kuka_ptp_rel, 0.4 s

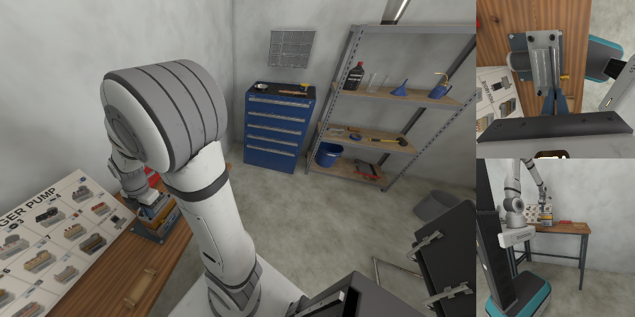R joints -4 5 128 6 47 68, 427 46 970, -1 8 -100, -93 -37 -2, 4. Torso joints 455. Base. Head -51 40. Camera -23 85 1496, 48 -59 -64, -77 -63 0

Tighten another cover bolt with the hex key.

PTP_REL {A1 -1.10, A2 -1.44, A3 -2.49, A4 -4.59, A5 3.93, A6 9.51}
GRIP(0.3)
